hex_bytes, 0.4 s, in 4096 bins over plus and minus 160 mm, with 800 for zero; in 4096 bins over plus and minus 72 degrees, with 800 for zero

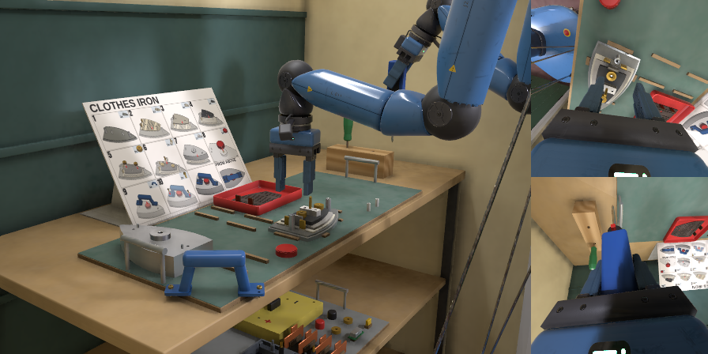R 341 138 1528, -45 86 22, -44 0 -90, 46. L 62 323 1141, 0 100 0, -90 0 43, 52. Base. Camera 427, 0 26 97, 100 -1 0

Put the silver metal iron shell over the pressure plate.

8008008008008008009D9BD6A9D7FA8037FF53A71E800800800
